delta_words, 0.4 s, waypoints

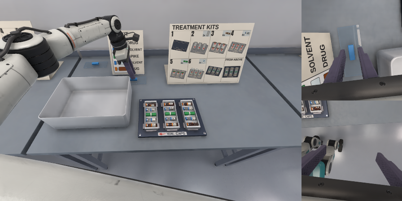R 362 165 84, 0 100 0, 98 0 -17, 128. L -101 437 527, 22 98 0, 4 -1 -100, 32. Base. Head 10 52. Camera 487, 0 79 61, 100 0 0

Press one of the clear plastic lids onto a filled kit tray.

R right 0 L left 1 down 3 away 1 tipaway 0 B500500500
